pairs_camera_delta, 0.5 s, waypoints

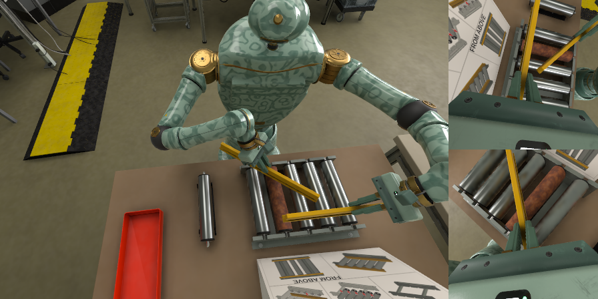R 146 62 709, 50 67 55, -55 73 -41, 11. L 361 161 557, -57 46 68, -10 -86 50, 11. Base. Camera 1583, -2 -50 -87

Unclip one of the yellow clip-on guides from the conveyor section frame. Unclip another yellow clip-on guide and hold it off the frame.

R: position x=-55 y=+26 z=-12 rotation rx=+0.5 ry=+10.4 rz=+18.4 grip=-11 | L: position x=+1 y=+0 z=+0 grip=-11 | base forward=+0 left=+0 turn_left=+0.0
